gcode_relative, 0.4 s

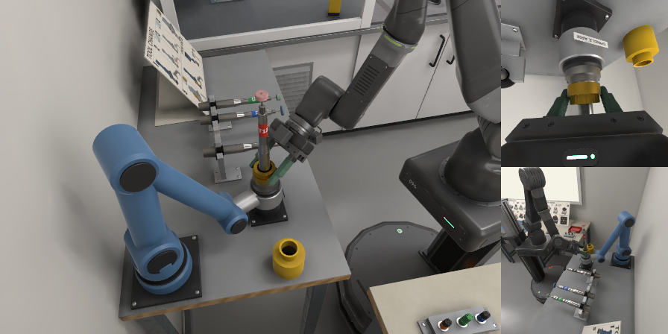R 545 -186 158, 78 24 -57, -29 96 1, 58. Camera 728 299 758, -20 -64 -75, -93 36 -6

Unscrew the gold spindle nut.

G91 G1 X0.3 Y2.1 Z0.8 A-0.1 B0.1 C30.6 S48.4
